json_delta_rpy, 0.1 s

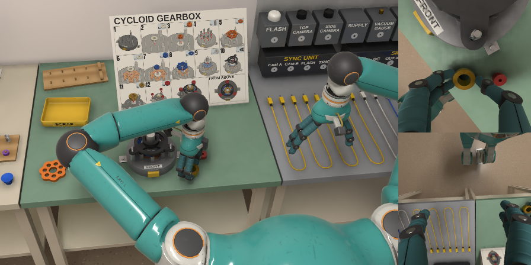R 346 -136 205, 0 0 -100, 0 100 0, 126, tips 0 -75 146, 12 74 147, -12 74 147. L 449 167 26, 0 0 -100, 83 -55 0, 37, tips 0 28 146, 12 -26 147, -12 -26 147. Base. Camera -418 302 1081, 68 -12 -72, -13 -99 4

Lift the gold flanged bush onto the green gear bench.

{"left": {"position": {"x": 0.0, "y": 0.0, "z": 0.7}, "grip": 0.34, "thumb": {"thumb_x": 0.0, "thumb_y": 3.4, "thumb_z": 0.2}, "index": {"index_x": 0.0, "index_y": -3.8, "index_z": 0.1}, "middle": {"middle_x": 0.0, "middle_y": -3.4, "middle_z": 0.1}}}
